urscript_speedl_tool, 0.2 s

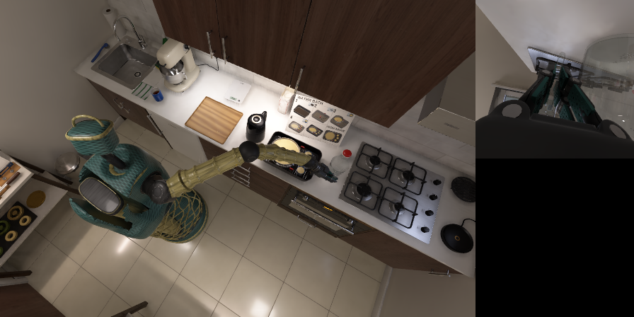R 592 1465 469, 78 50 -38, 45 -2 89, 9. Base. Camera 1544, -3 92 40, 100 3 0

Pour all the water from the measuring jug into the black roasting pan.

speedl(in_tool([0.000, 0.000, 0.000, 0.00, 0.00, 0.00]), a=5)
rq_move(255)
set_base([0.000, 0.000, 0.00])
